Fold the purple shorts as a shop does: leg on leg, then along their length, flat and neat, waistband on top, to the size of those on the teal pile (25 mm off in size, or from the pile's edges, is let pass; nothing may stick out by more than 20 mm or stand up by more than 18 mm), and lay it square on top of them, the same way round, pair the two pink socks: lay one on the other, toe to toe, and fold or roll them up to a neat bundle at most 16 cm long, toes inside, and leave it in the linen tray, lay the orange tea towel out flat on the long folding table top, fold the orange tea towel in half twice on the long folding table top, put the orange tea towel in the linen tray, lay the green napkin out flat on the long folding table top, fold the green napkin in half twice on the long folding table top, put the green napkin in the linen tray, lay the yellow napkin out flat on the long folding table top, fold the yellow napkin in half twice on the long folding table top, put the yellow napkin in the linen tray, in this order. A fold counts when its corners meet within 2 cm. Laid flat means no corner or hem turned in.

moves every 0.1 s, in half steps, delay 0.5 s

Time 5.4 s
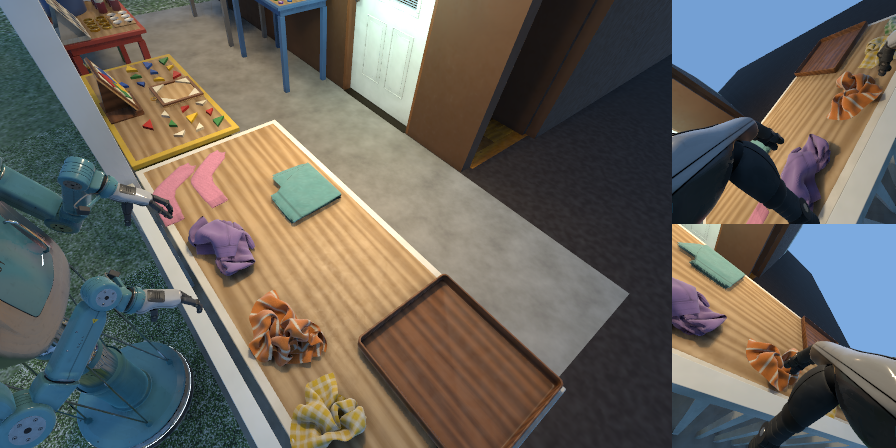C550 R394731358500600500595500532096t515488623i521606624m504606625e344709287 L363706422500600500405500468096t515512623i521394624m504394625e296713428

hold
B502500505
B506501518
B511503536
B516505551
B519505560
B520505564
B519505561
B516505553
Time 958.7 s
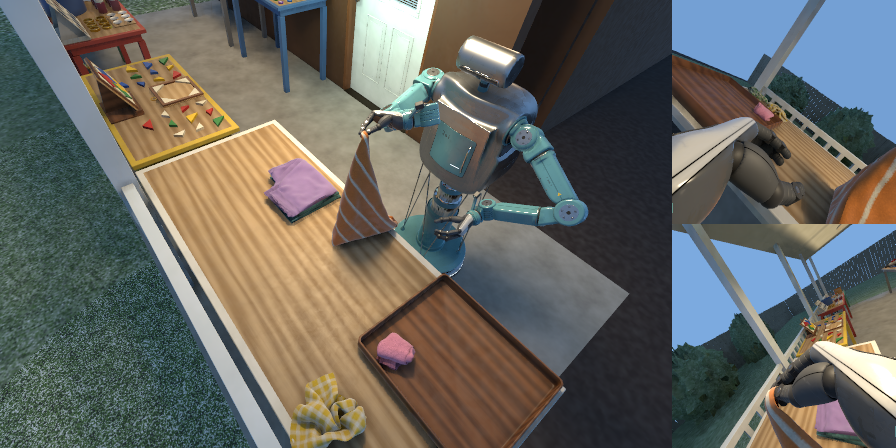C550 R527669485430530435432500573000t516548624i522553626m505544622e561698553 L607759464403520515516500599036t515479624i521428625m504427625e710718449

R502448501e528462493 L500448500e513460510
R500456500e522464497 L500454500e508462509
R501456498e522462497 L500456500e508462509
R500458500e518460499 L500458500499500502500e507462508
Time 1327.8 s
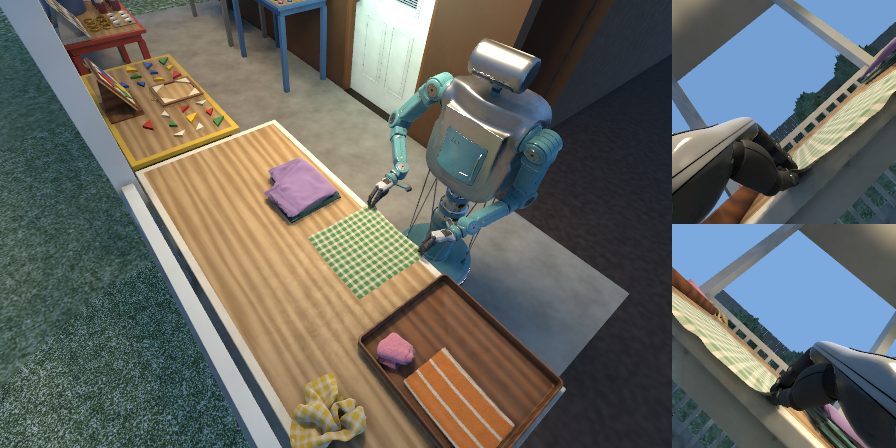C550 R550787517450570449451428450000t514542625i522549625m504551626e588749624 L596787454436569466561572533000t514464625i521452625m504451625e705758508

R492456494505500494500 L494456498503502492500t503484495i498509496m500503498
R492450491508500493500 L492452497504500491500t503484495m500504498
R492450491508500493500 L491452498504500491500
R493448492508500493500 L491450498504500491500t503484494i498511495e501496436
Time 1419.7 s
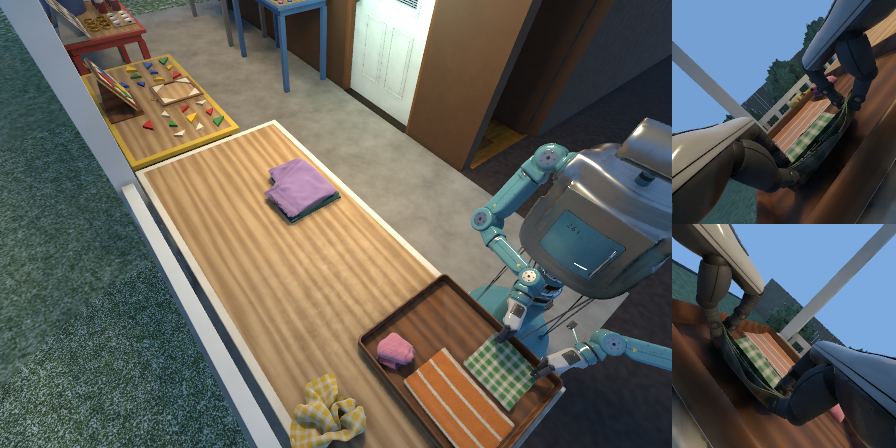C550 R644777358475591468444459428000t514532624i519546624m505548625e653750463 L664777332462591485585541533000t516464625i517449625m505454625e772733325

R503508502500498500500 L502508501
R503506502
hold
hold
hold
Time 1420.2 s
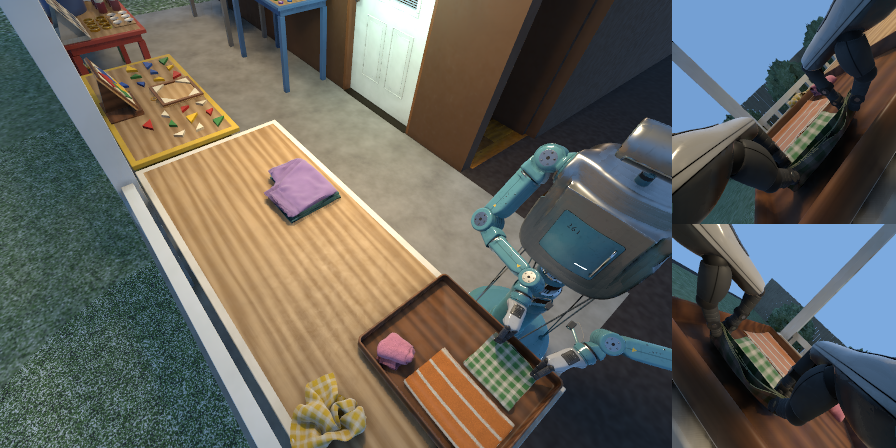C550 R644778359475591468444459428000t514532624i519546624m505548625e653750463 L664778332462591486585541533000t516464625i517449625m505454625e772733326

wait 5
L500498500t501481493i503514495m500504498
R499498502t502510497i501498499m499503499 Lt500489495i503507497m500497499
Rt501501499i502512501m499513500 L501498498t498501498i503490501m499486501
R499496502t501496501i502518502m500517501 L501498498t497508499i500484500m499481500
Rt501493501i502518500m500515500 Lt498509500i500488499
Rt500494501m500508500 L500498500i500489499m500492500
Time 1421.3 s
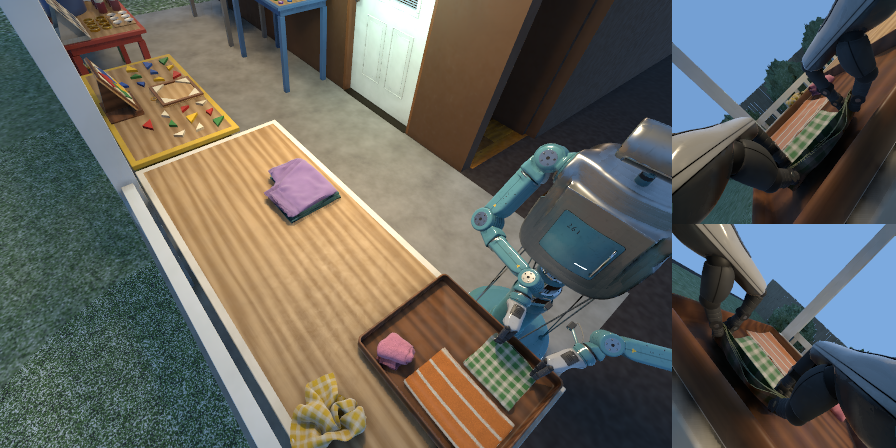C550 R645779359475591467445459427000t514532624i519546624m505548625e653751464 L664779332462592486585540533000t516464625i517449626m505454625e773733326

Rt500498500i500504500 Lt500503500i500495500
hold
hold
hold
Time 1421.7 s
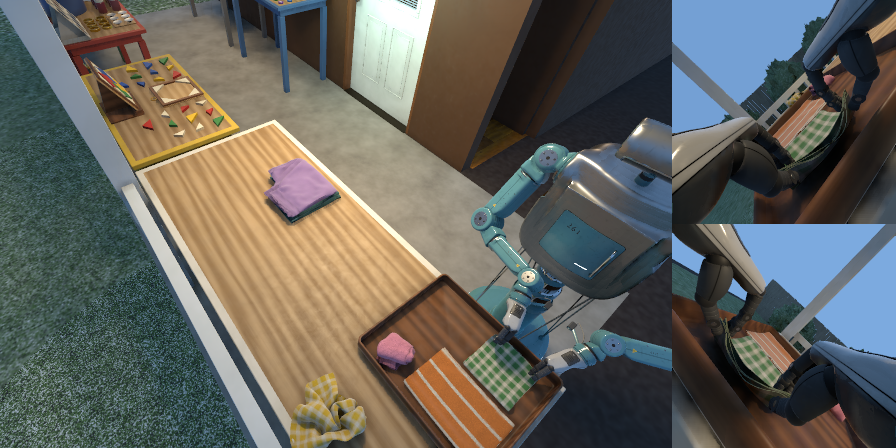C550 R645778359475591467445459427015t515531624i521560626m504562625e653750464 L664779332462592486585540533013t515468624i521440626m504439625e773733326

Li500501500
hold
hold
R501496508 L506496499
R502492517 L514492498
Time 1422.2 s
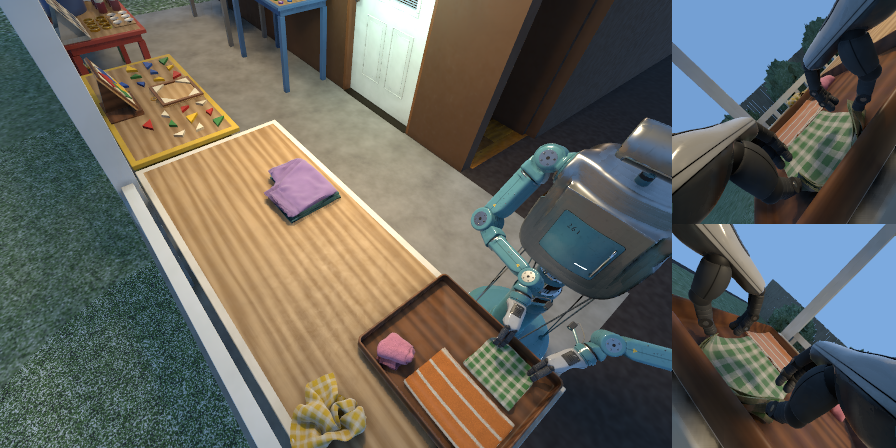C550 R645778359475591467445459427025t515527624i521566626m504567625e653750464 L664778332462592486585540533024t515473624i521434625m504434625e773732325

R505488524 L522488497
R505484526 L527486498e521478488
R504480528 L528482496
R501478528 L528478496
R504476525 L526476499
R505476524e489494514 L523474502
R507474520 L520472503
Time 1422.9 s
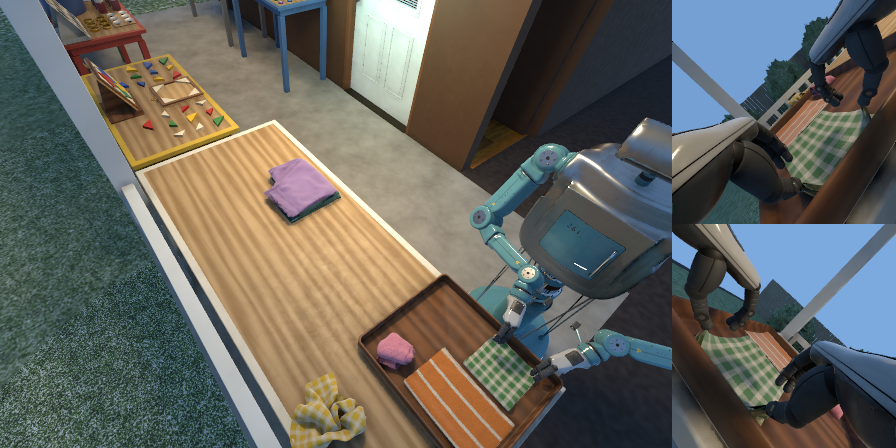C550 R645776363475591467445459427025t515527624i521566626m504567625e652751468 L668777332462592486585540533024t515473624i521434625m504434625e776730324

R508472519 L518472503
R509476514 L513478502
R506482509 L509484502
R502490504 L504490501
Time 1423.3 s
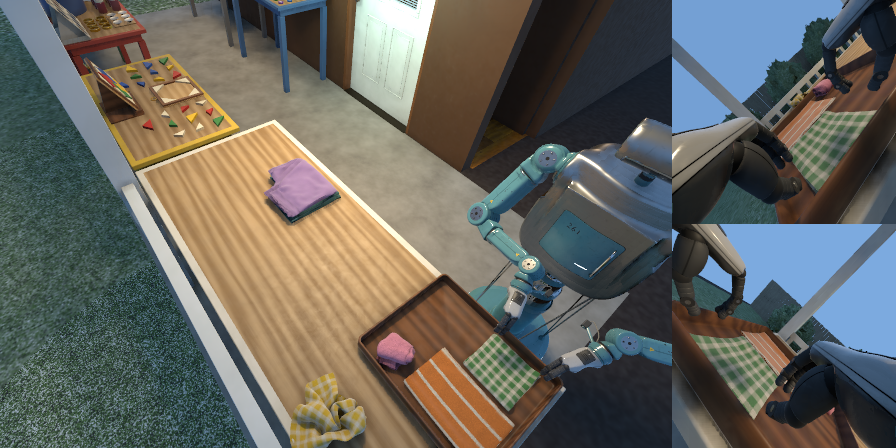C550 R646772368475591467445459427025t515527624i521566626m504567625e651751472 L673772331462592486585540533024t515473624i521434625m504434625e781724322

hold
hold
hold
R487490510499500502500t500499500i500501500 L503492490499494502500t500506500i500494500m500494500
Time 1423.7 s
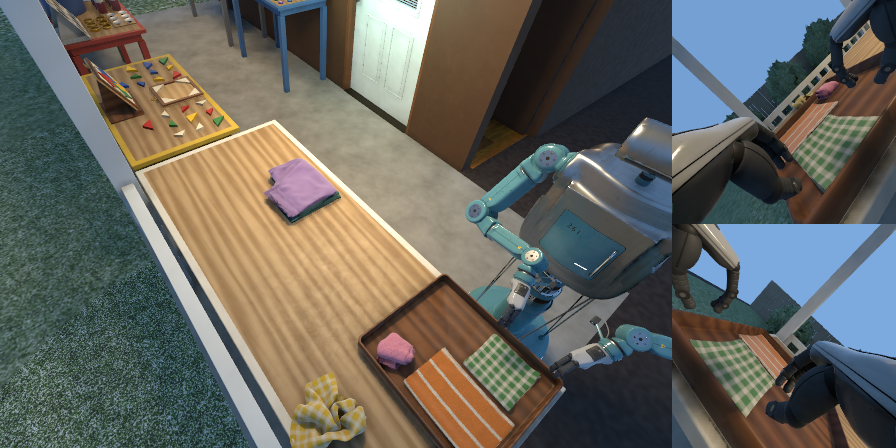C550 R648766372475591467445459427025t515527624i521566626m504567625e650750473 L677767332462592486585540533024t515473624i521434625m504434625e784721321

R473478522498500503500 L508480479498486503500t500511500i500488500m500488500
R458464536495500504500 L514466468495480506500t500516500i500484500m500484500
R449454544494500505500e461474548 L516460462495476506500t500513500i500487500m500487500
R444452548494500505500 L517456455494474508500i500493500m500493500
